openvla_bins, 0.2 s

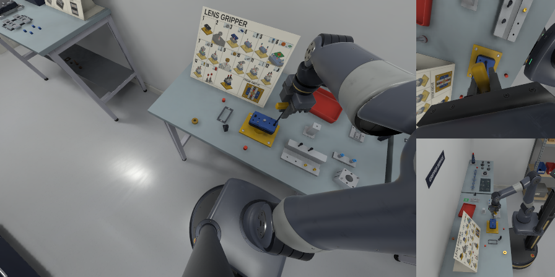R 267 -92 543, 2 43 90, 6 90 -43, 17. Base. Head 30 64. Camera 611, 0 -44 -90

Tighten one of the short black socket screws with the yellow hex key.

128 128 128 128 166 207 0 128 128 128 128 128
